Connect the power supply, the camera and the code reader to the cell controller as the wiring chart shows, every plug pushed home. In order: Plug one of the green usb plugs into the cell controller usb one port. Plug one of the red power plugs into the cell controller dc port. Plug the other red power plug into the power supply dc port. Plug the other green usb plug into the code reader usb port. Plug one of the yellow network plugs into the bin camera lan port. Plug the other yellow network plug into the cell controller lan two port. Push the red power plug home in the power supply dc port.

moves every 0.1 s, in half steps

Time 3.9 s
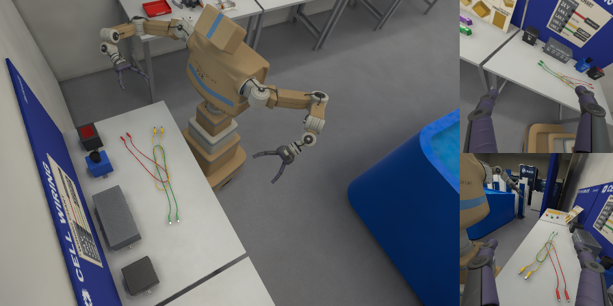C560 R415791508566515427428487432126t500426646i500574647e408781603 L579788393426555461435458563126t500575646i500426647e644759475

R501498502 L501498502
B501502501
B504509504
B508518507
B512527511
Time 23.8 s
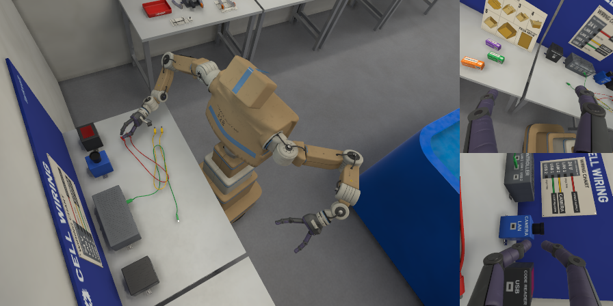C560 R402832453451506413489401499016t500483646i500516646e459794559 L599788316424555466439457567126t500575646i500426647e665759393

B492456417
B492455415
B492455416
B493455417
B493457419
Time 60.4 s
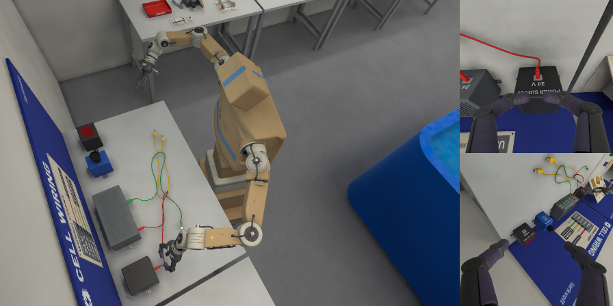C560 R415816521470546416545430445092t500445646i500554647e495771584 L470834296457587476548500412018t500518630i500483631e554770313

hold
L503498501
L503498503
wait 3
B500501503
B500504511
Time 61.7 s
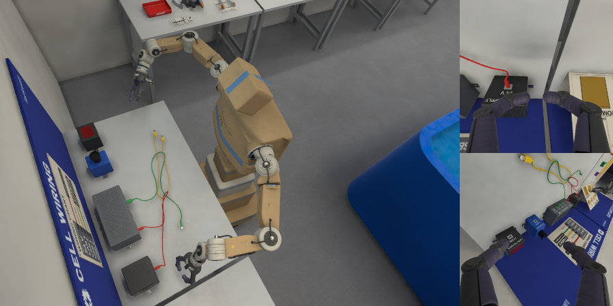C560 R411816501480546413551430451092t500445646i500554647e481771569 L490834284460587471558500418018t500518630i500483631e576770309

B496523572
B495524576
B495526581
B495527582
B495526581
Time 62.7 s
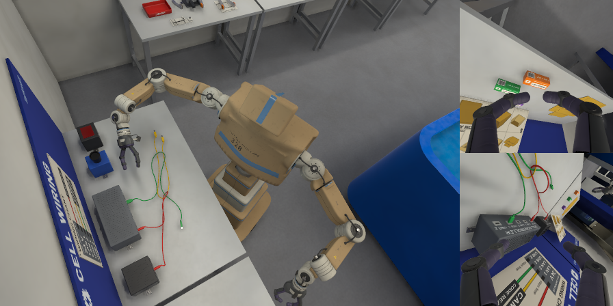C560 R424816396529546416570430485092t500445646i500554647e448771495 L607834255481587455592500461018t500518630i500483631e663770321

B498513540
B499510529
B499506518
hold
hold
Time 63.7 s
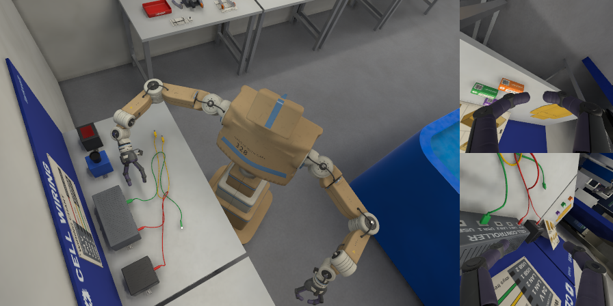C560 R433817380536547420572431492092t500446646i500554647e446771481 L626834257483587454595502469019t500518630i500483631e677770328

R570526464505490528500t500506500i500496500 L478476525507518527500t500510501i500490500
R593536452509486537500t500509500i500489500 L468470531509524537500t500504500i500495500
R611544440511484545500t500507500i500489500 L460464539511528547500t500510501i500487505
R620544434510484550500t500506500i500489500 L454460541514532553500t500503500i500497500
R623546431511482552500t500505500i500488500 L451458544513534555500t500508503i500487509
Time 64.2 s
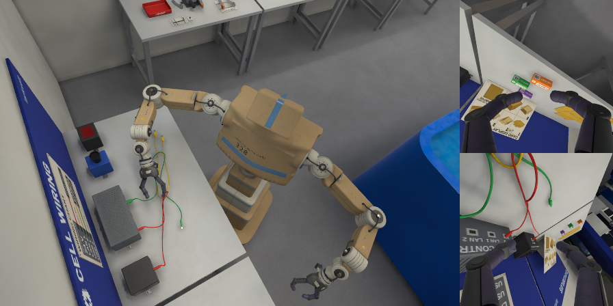C560 R457827367527564428592460498066t500458646i500541647e445776473 L616826266447578468580535452043t500530631i500470633e685768334

R614548435510484550500t500505500i500488500 L452460542512532554500t500507507i500490508
R607552440509484548500t500511500i500488500 L454464539513530551500t500517513i500484511
R595554447509486542500t500512500i500487500e521536380 L456468536511528547500t500510509i500496504
R569556458506490530500t500512500i500488500 L465474530509522537500t500509506i500488504
R543556469504496520500t500512500i500494500 L475482523505516526500t500509503i500490503
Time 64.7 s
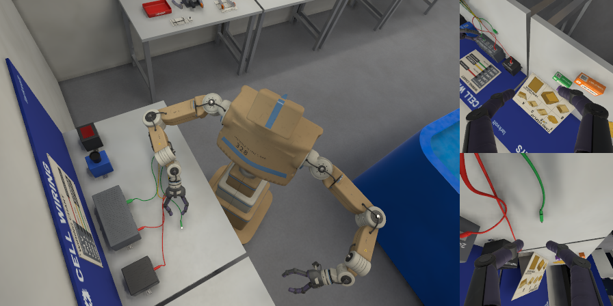C560 R482842351509576436599496510034t500472646i500523647e448786446 L604817275415551493546567442074t500545645i500455645e685770335

R522548484502498510500t500505499i500493498 L487488514502508514500i500491502
R508534494t500513496i500479492 Lt500506500
R501518502t500504499i500494498
Rt500510497i500488495
Rt500497502i500511504
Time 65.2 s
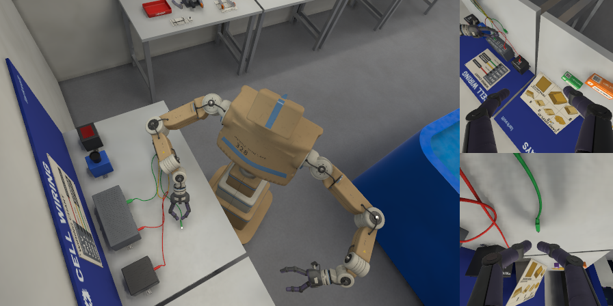C560 R485850349507577437599500511007t500485644i500508643e451791442 L602816277411546496539570441091t500554646i500446647e685771334

Rt500496502
hold
hold
R497498503 L498496505
hold
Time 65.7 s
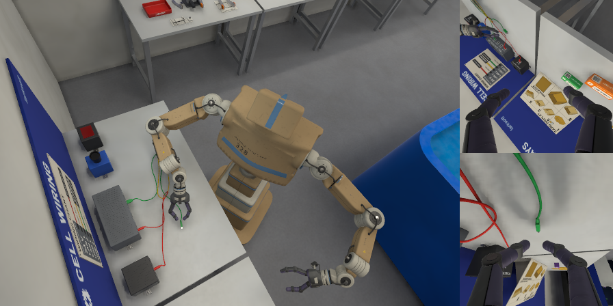C560 R485850349507577437599500511020t500481646i500518647e451791442 L602816277411546496539570441091t500554646i500446647e685771334

hold
hold
R501516497500498500500
R504534490500496500500
R507548486500494500500
R507550486500494500500
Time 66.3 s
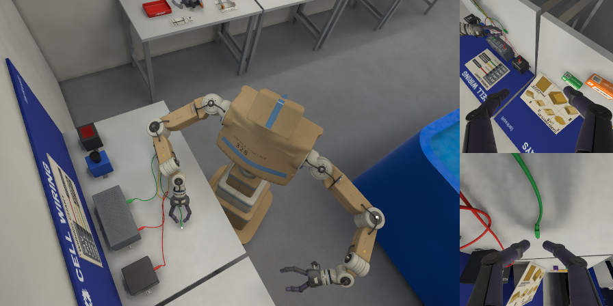C560 R485855347508577437599500512021t500481646i500518647e453794441 L602816277411546496539570441091t500554646i500446647e685771334

R506536493
R502520499
R501508502
hold
hold
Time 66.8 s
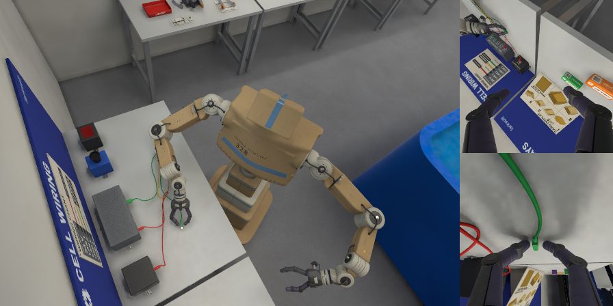C560 R486862345509577437599500515021t500481646i500518647e455797440 L602816277411546496539570441091t500554646i500446647e685771334

Rt500505500i500495500
hold
Rt500505500i500495500
Rt500505500i500495500
Rt500505500i500495500
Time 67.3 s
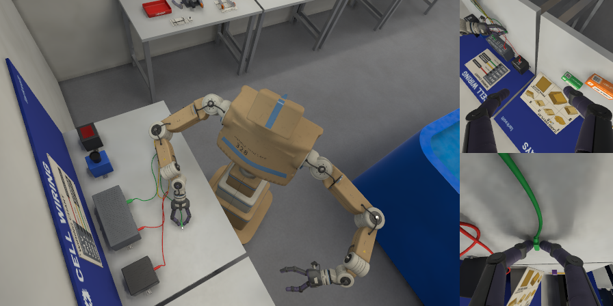C560 R486862345509577437599500514008t500488646i500512647e455797440 L602816277411546496539570441091t500554646i500446647e685771334

Rt500505500i500495500
Rt500505498i500491497
Rt500516491i500475486
Rt500525484i500462474
Rt500527482i500460470
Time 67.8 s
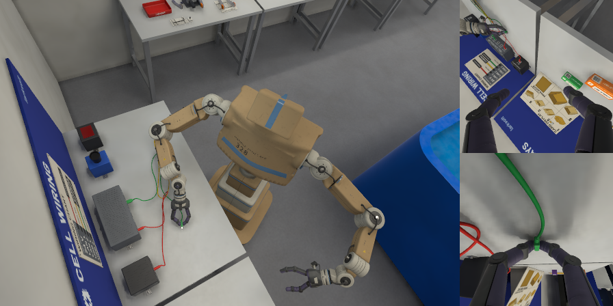C560 R486862345509577437599500514002t500491645i500510646e455797440 L602816277411546496539570441091t500554646i500446647e685771334

Rt500527483i500460471
R499494503
R501492502t500526484
R501484502
R502476504
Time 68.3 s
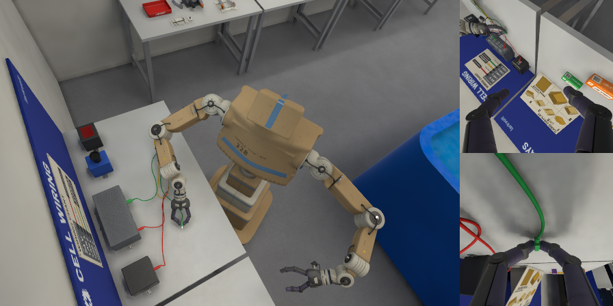C560 R486860345509577437599500514002t500492645i500510646e455797440 L602816277411546496539570441091t500554646i500446647e685771334

R497460508 L500496504
R493446514
R490434522
R489430526
R487434525
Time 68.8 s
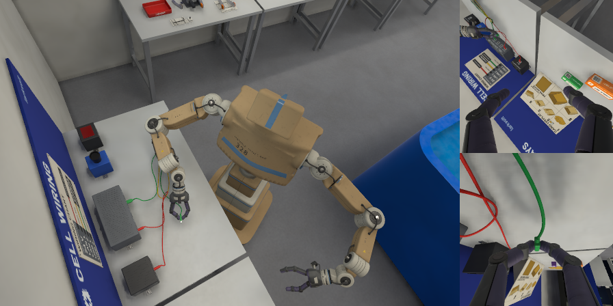C560 R485845350509577437599500514002t500492645i500510646e451790442 L602816277411546496539570441091t500554646i500446647e685771334

R486444519
R491468510
R496484506
hold
hold
hold
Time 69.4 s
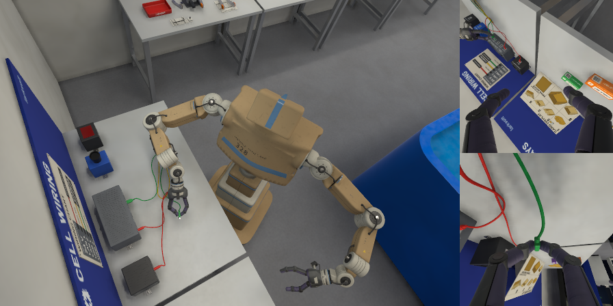C560 R483840351509577437599500514002t500492645i500510646e449786443 L602816277411546496539570441091t500554646i500446647e685771334

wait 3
B498496501
B494489501
R498498505 B489481500
Ri500459470 B485474500
B481467500
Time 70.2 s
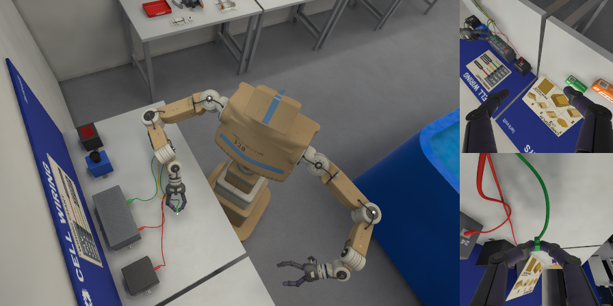C560 R479840358509577437599500515002t500492645i500510646e445786451 L598816284411546496539570441091t500554646i500446647e681771342

B477460500
B473453500
B471449501
B470446501
B468442500
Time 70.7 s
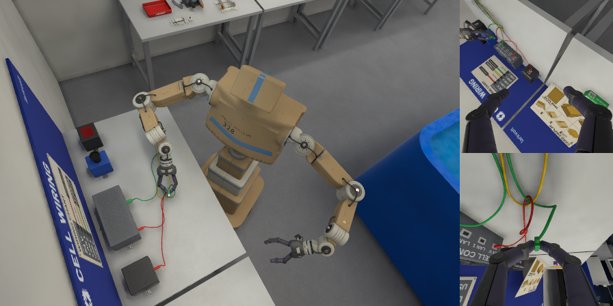C560 R466840383509577437599500515002t500492645i500510646e431786475 L585816308411546496539570441091t500554646i500446647e668771366

B466441500
B466440500
B466440500
B468443500
B469445501
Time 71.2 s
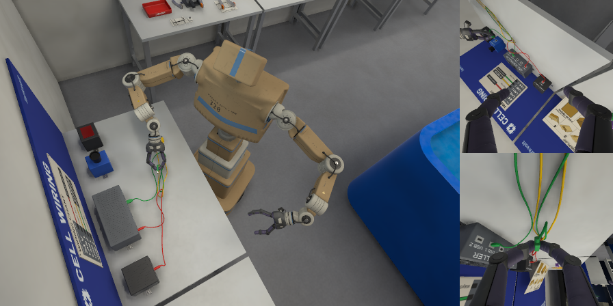C560 R449840413509577437599500515002t500492645i500510646e415786505 L568816339411546496539570441091t500554646i500446647e651771397

B471448501
B474454500
B477460500
B481467500
B486475500
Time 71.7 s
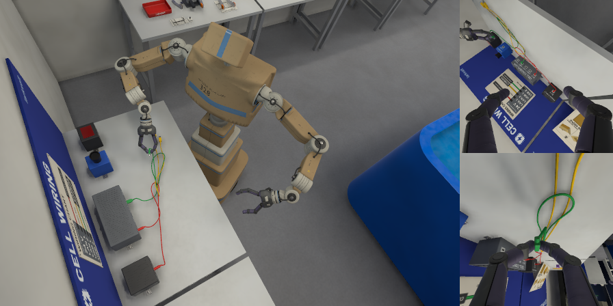C560 R437840434510577437599500515002t500492645i500510646e402786528 L556816361411546495540570441091t500554646i500446647e638771420

B490482500
B495490500
hold
hold
hold
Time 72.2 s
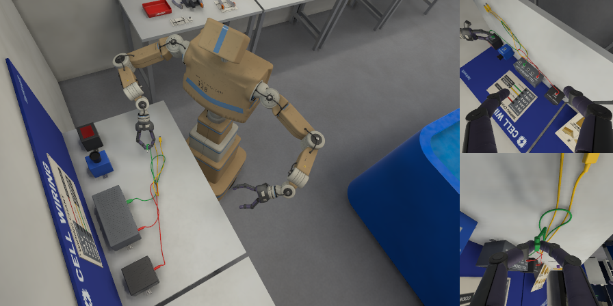C560 R433840441509577437599500515002t500492645i500510646e399786532 L552816367411546496540570441091t500554646i500446647e635771425

Rt500525485i500459469
hold
hold
hold
hold
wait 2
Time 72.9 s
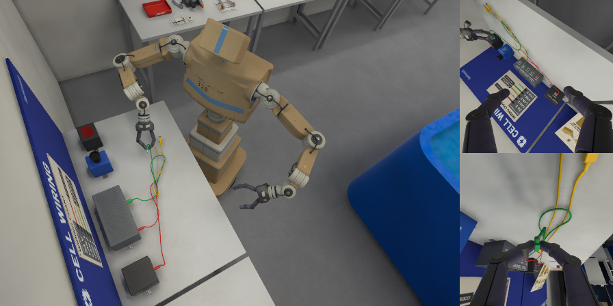C560 R434840440509577437599500515002t500492645i500510646e399786532 L553816367411546496539570441091t500554646i500446647e636771425

hold
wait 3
R492498508498504494500
R484498513495508487500
R472498521491514478500
R462498527486520473500
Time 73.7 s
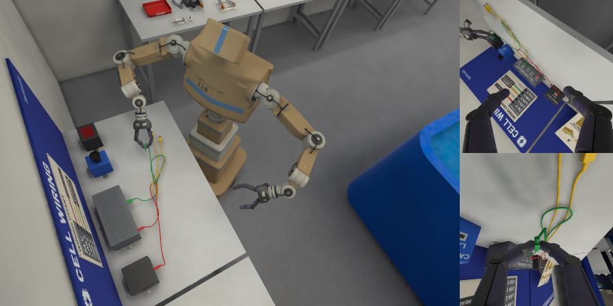C560 R430840443513573433599490508002t500492645i500510646e398787539 L553816367411546496539570441091t500554646i500446647e636771425

R455498532483524466500
R451498534482526462500
R449500533482526462500
R449500534484526461500
R449500534482526462500
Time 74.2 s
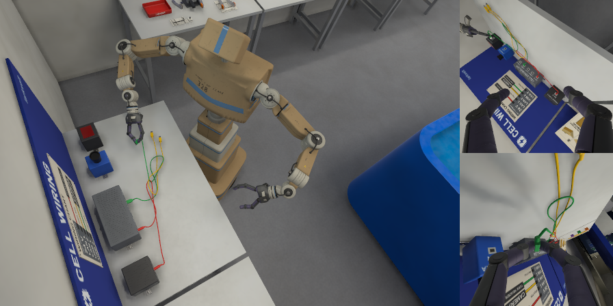C560 R417840450517558420590458489002t500492645i500510646e398787560 L553816367411546496539570441091t500554646i500446647e636771425

R449502534482528462500
R449502534482528462500
R451500534482526462500
R455498532483524464500
R459500530484522468500
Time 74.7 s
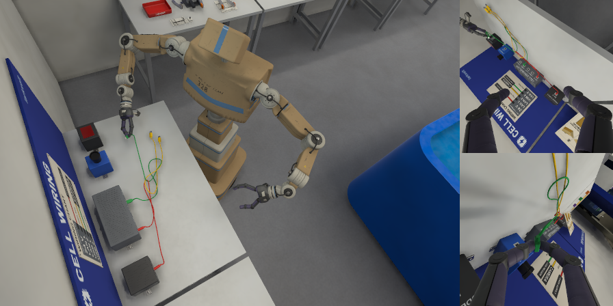C560 R405840458513540409567429479002t500492645i500510646e400785572 L553816367411546496539570441091t500554646i500446647e636771424

R469500524488518477500
R478498516491512484500
R489498509496506491500
R497498503498502496500
hold
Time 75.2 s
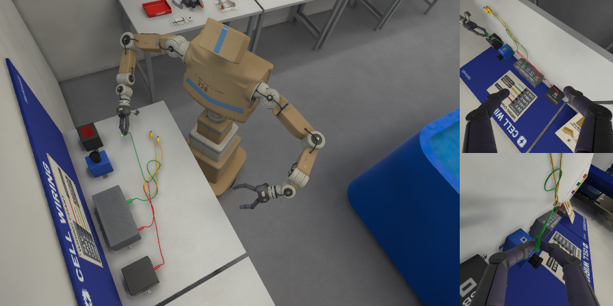C560 R401840460510534406558421478002t500492645i500510646e401786574 L553816367411546496540570441091t500554646i500446647e635771424

hold
hold
hold
hold
hold
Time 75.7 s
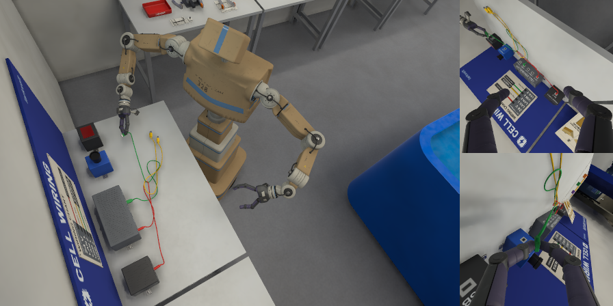C560 R401840460510534406558421478002t500492645i500510646e401786574 L553816367411546496540570441091t500554646i500446647e635771424

hold
R492498508498504494500
R484498513495508487500
R474498520491514480500
R466498523486520473500
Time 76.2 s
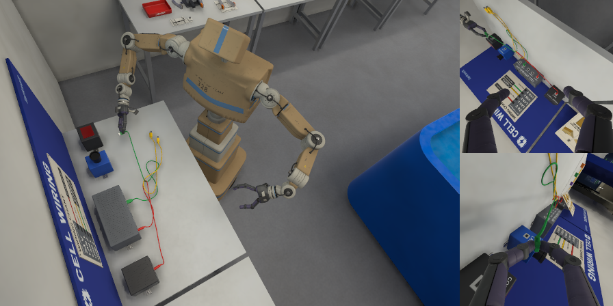C560 R397840463507529404547415478002t500492645i500510646e402786575 L553816367411546496540570441091t500554646i500446647e636771424

R460500530484524468500
R455500532483526464500
R453498533482528462500t500525486i500458468
R455500532482528462500
R456506529483526466500e512522502
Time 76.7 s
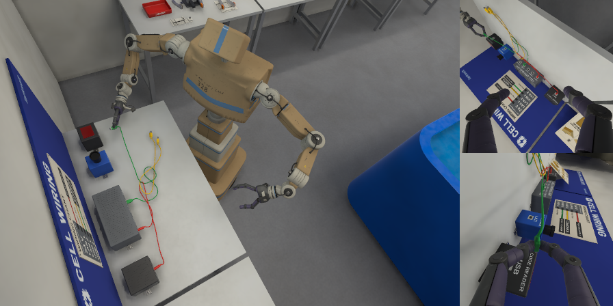C560 R385840470491515402512402484002t500491645i500510646e405790579 L553816367411546496540570441091t500554646i500446647e635771424

R458512524485522469500
R464522513491516478500
R467534503494512485500
R472540496
R480542493498504496500
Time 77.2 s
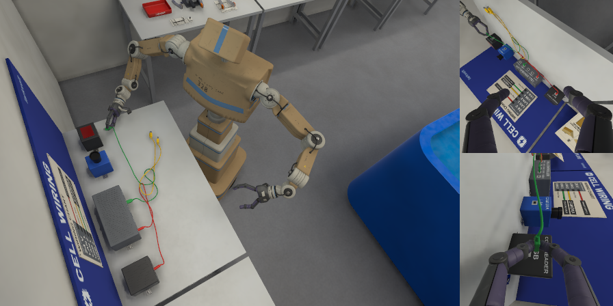C560 R376848472482510402496401490002t500491645i500510646e409799576 L553816367411546496540570441091t500554646i500446647e635771424

R484532494
R490524496
R496512500
R498502501
hold
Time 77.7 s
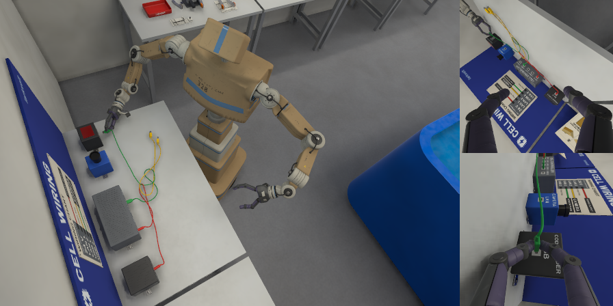C560 R373853471481510402496401491002t500491645i500510646e411804572 L553816367411546496540570441091t500554646i500446647e635771424

hold
hold
hold
R496498500497494499500
R488498498497488497500
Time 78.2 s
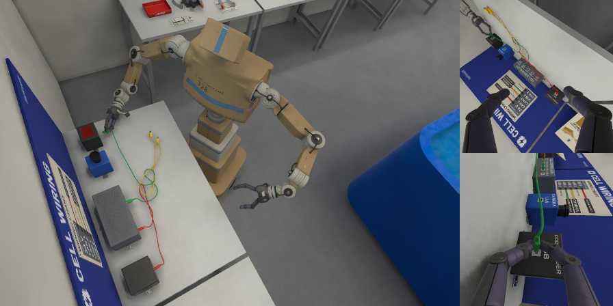C560 R373853470484509402495400491002t500491645i500510646e411805571 L553816367411546496540570441091t500554646i500446647e635771424

R482498494497484497500
R481498491496482495500
R483498490496484495500
R484498494497490497500
R490498496
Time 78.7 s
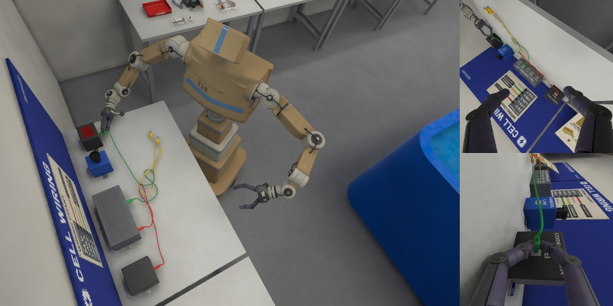C560 R369853468496507400493400494002t500491645i500510646e410808563 L553816367411546496540570441091t500554646i500446647e635771424

R494498496500498500500
hold
hold
hold
hold
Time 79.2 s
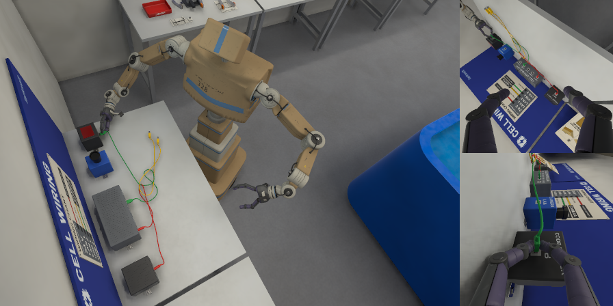C560 R368853467497507400493400494002t500491645i500510646e410808561 L553816367411546496540570441091t500554646i500446647e635771424

hold
R498498501
R497498497
R494498496
R491498495
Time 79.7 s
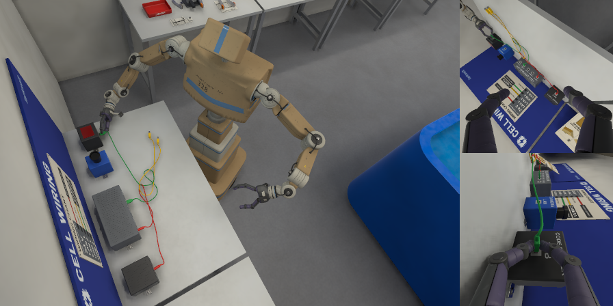C560 R368853467497507400493400494002t500491645i500510646e410808560 L553816367411546496539570441091t500554646i500446647e635771424

R487496495
R482496493
R481498491
R483496490
hold
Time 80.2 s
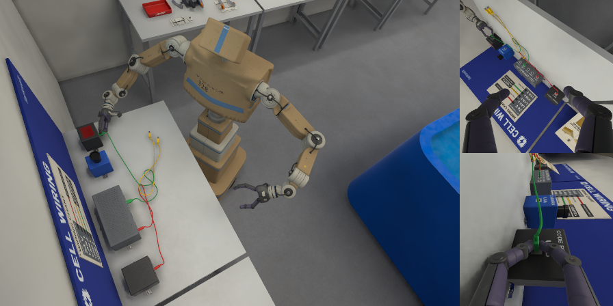C560 R367853466498507400493400493002t500491645i500509645e410809557 L553816367411546496539570441091t500554646i500446647e635772424

Rt500528483i500461473
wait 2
R492494497
R496494500t500522488i500469482
Rt500508496i500488495
R496494500t500499500i500501500
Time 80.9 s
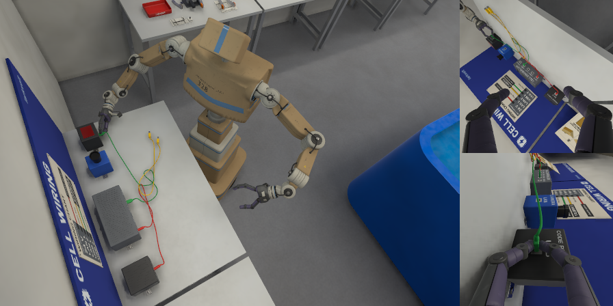C560 R367853466497507400493400493003t500490645i500509646e410808558 L553816367411546496540570441091t500554646i500446647e635772424

R497496503t500497500i500503500
R499496507t500497500i500504500
R501494519
R504488535i500501500
R512476545
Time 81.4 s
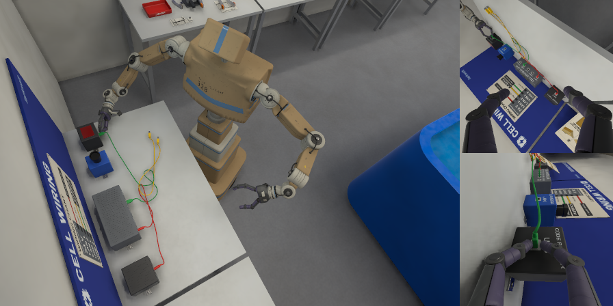C560 R366853469497507400493400493011t500486646i500513646e410807562 L553816367411546496540570441091t500554646i500446647e635771424

R519460546t500499500
R532434541i500501500
R544414531t500498500i500502501
R542418523
R533436516i500502501
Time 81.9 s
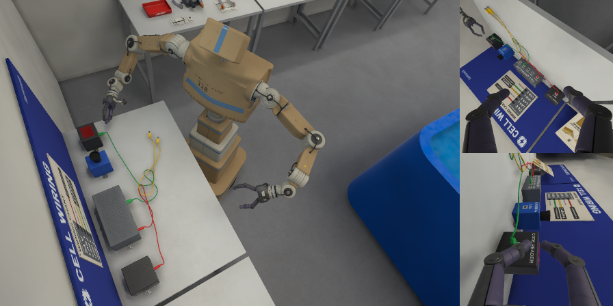C560 R374837478496508400493400493014t500484646i500515646e406791580 L553816367411546496539570441091t500554646i500446647e635771424

R519462509
R508484503
hold
hold
hold
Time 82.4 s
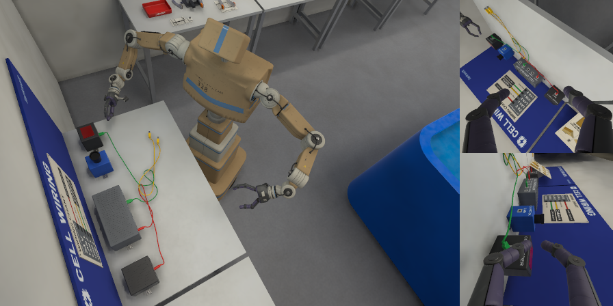C560 R377832479497507400493400493015t500484646i500516647e405787582 L553816367411546496540570441091t500554646i500446647e635771424

Lt500503501i500497501
Lt500510501i500490501
Lt500516501i500485501
Lt500514500i500485499
Li500490499
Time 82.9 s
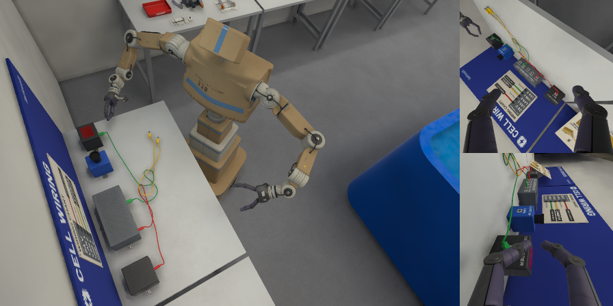C560 R377832479497507400493400494015t500484646i500516647e405787582 L553816367411546496540570441123t500570647i500431647e635771424

Lt500505499
Lt500502500
Lt500501500
hold
B499501496
B499503489
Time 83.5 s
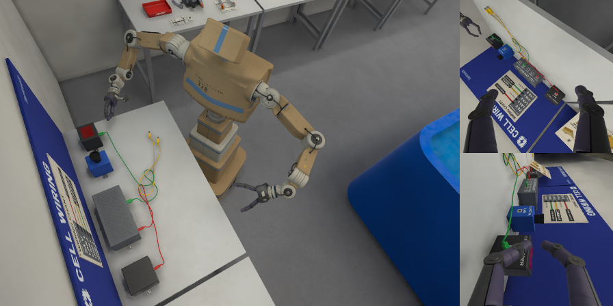C560 R377832479497507400493400494015t500484646i500516647e406787583 L553816367411546496540570441126t500575646i500426647e635771424

B498506480
B497509472
B497511465
B496514457
B496516450
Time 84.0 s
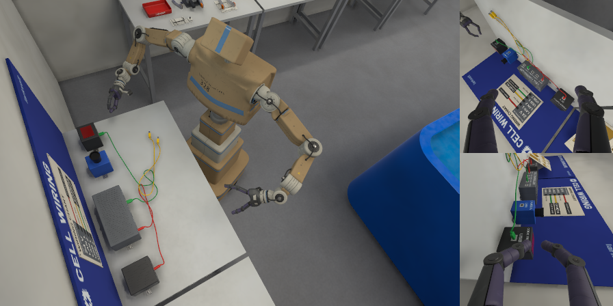C560 R378832495486507401493400494015t500484646i500516647e418787594 L541816364411546505533570437126t500575646i500426647e629771412

B495519441
B495520436
B494522430
B494523427
B494525422
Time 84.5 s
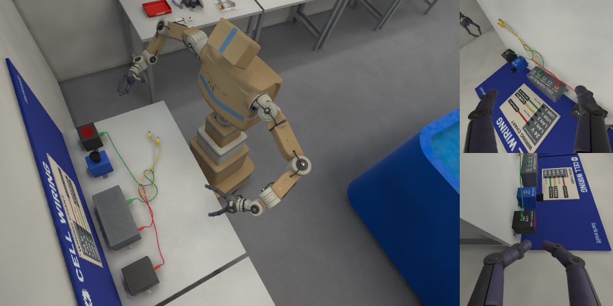C560 R387832527463507407491400496015t500484646i500516647e449787614 L514816361415546526517570431126t500575646i500426647e612771387

B494526420
B493527416
B493527414
B493528413
B493528413
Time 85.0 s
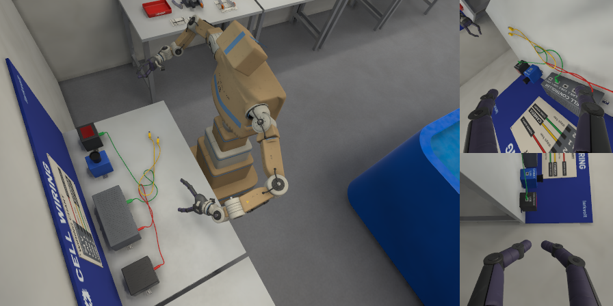C560 R409832564437507422491400499015t500484646i500516647e494787628 L482816367427546550496570429126t500575646i500426647e582771363

B493528412
B494528414
B494527416
B494526420
B494524424
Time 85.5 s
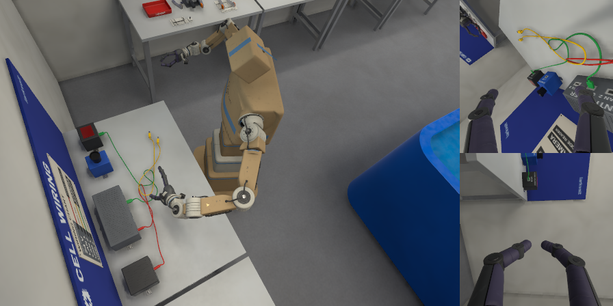C560 R438832589418507443491400501015t500484646i500516647e542787628 L454816381443546568476570433126t500575646i500426647e546771349

B494523427
B494521435
B495519441
B495517445
B496515453
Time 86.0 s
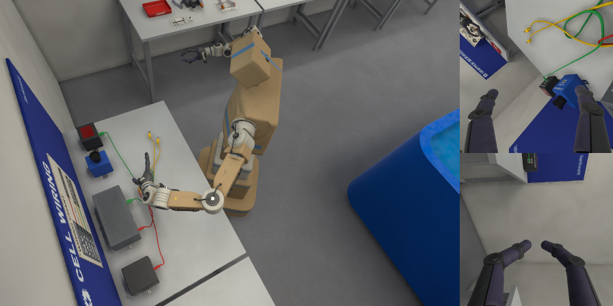C560 R472832606406507466491400504015t500484646i500516647e578787618 L432816401463546581460570441126t500575646i500426647e516771346

B497513461
B497510469
B498507476
B499505484
hold
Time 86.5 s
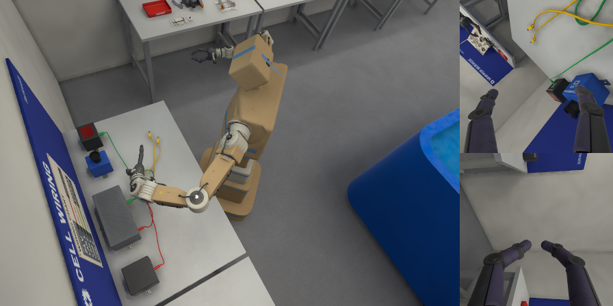C560 R486832610403507476492400505015t500484646i500516647e593787611 L425816410472546584454570446126t500575646i500426647e503771346

hold
hold
hold
hold
R499492498508494499500t500498500i500502500 L509504516494506507500t500497500i500503500
R496484495517488499500t500494500i500506500 L516514537488514512500t500494502i500509503
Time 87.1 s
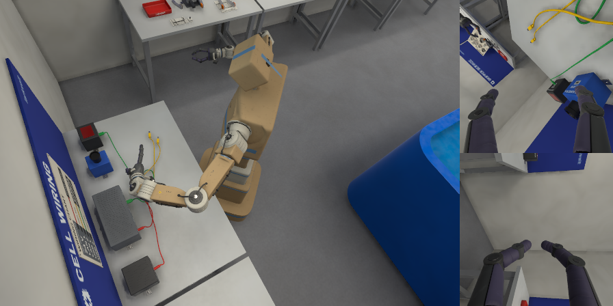C560 R486832610403507476492400504016t500484646i500516647e593786611 L425816411472546584453570446126t500574646i500426647e503771346

R492476490528478499500t500490500i500510500 L526526563478522520500t500497500i500504500
R488470488537470500500t500495500i500505500 L534534581470530528500t500490499i500510499
R485464489545464498500t500487500i500514500 L542542595466536534500
R484460487549462497500t500495500i500506500 L544546605464538537500t500491499i500509499
R484458487551460498500t500485500i500516500 L545548607462538538500t500493500i500511500
